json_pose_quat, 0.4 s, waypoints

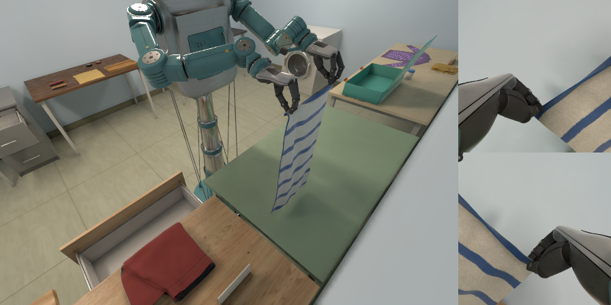R 648 -125 1392, 43 -1 -90, 90 -1 43, 1, tips 12 39 124, 19 53 124, 3 56 126. L 650 102 1405, 43 1 -90, -90 -2 -43, 0, tips 12 -48 121, 20 -46 123, 3 -53 124. Base. Camera 963 -638 1745, -58 47 -67, 68 73 -7
{"right": {"position": [0.648, -0.125, 1.392], "rotation": [0.159, 0.694, 0.685, 0.154], "gripper": 0.001, "thumb": [0.012, 0.039, 0.124], "index": [0.019, 0.053, 0.124], "middle": [0.003, 0.056, 0.126]}, "left": {"position": [0.650, 0.102, 1.405], "rotation": [0.157, -0.698, 0.681, -0.154], "gripper": 0.000, "thumb": [0.012, -0.048, 0.121], "index": [0.020, -0.046, 0.123], "middle": [0.003, -0.053, 0.124]}, "base": [0.000, 0.000, 0.000]}

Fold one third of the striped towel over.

{"right": {"position": [0.694, -0.125, 1.392], "rotation": [0.161, 0.694, 0.684, 0.158], "gripper": 0.000, "thumb": [0.019, 0.065, 0.112], "index": [0.020, 0.037, 0.117], "middle": [0.005, 0.047, 0.121]}, "left": {"position": [0.696, 0.102, 1.405], "rotation": [0.160, -0.697, 0.680, -0.159], "thumb": [0.018, -0.066, 0.112], "index": [0.019, -0.035, 0.116], "middle": [0.004, -0.044, 0.120]}, "base": [-0.001, 0.000, 0.000]}
